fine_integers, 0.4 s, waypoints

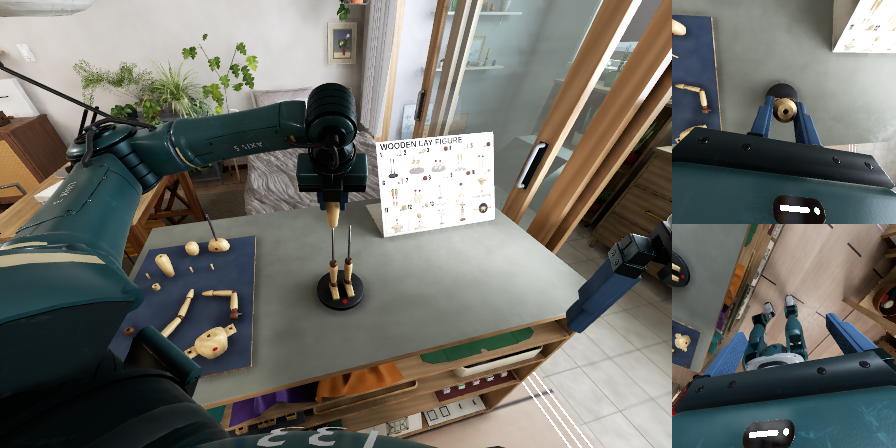R 326 -133 363, 0 0 -100, 0 -100 0, 110. L 466 272 282, 36 22 -91, 52 -86 0, 28. Base. Head 31 38. Camera 103 45 570, 67 41 -62, 52 -86 0
32642,-13309,36303,-31397,12,-5,11000,46637,27196,28218,-28469,-7917,-6335,2774,0,0,0,5447,6709

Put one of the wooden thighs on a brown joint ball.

32642,-13304,36304,-31398,10,-5,11000,46721,27317,27350,-28414,-7844,-6408,2195,12,-11,-4,5440,6710
